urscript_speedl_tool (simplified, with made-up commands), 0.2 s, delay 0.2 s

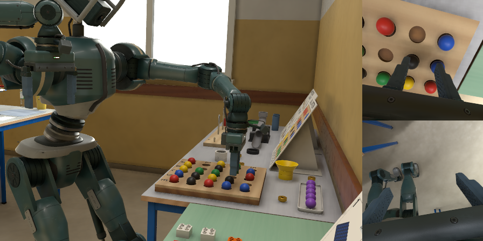R -313 129 953, 0 100 0, -59 0 -81, 110. L 181 353 1184, 0 100 0, -28 0 -96, 43. Base. Camera 431, 1 17 99, 100 -4 0

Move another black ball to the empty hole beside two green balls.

right: speedl(in_tool([0.000, 0.000, 0.000, 0.00, 0.00, 0.00]), a=5)
right: rq_move(0)
left: speedl(in_tool([-0.009, -0.009, 0.008, 0.00, 0.00, 0.00]), a=5)
left: rq_move(154)
set_base([0.000, 0.000, 0.00])
